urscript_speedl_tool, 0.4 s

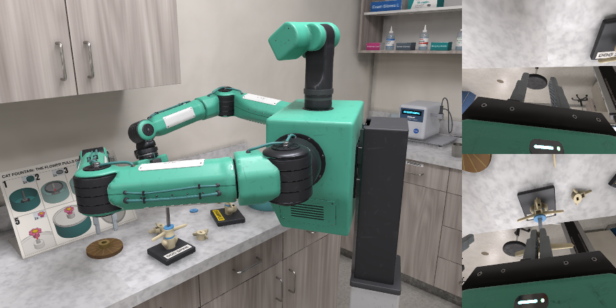R -248 479 1194, 22 95 -22, 71 0 70, 4. L -378 524 1046, 20 89 -41, 90 0 43, 38. Base. Camera 679, -1 28 96, 100 3 0

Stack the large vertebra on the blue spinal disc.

speedl(in_tool([0.008, 0.000, 0.025, 0.00, 0.00, 0.00]), a=5) # right
rq_move(255) # right
speedl(in_tool([0.000, 0.000, 0.000, 0.00, 0.00, 0.00]), a=5) # left
rq_move(168) # left
set_base([0.000, 0.000, 0.000])
